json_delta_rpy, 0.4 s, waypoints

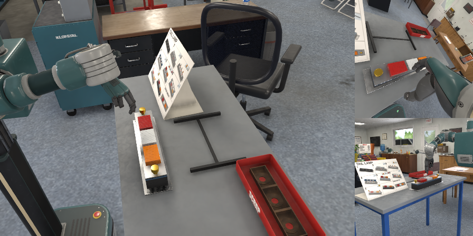R 405 60 164, 1 0 -100, 72 -69 0, 70, tips 15 4 125, 24 89 125, 7 89 125, -9 40 66, -22 39 59. Base. Camera 548 -892 828, 5 78 -62, 99 -11 -5

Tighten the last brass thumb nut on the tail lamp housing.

{"done": true}
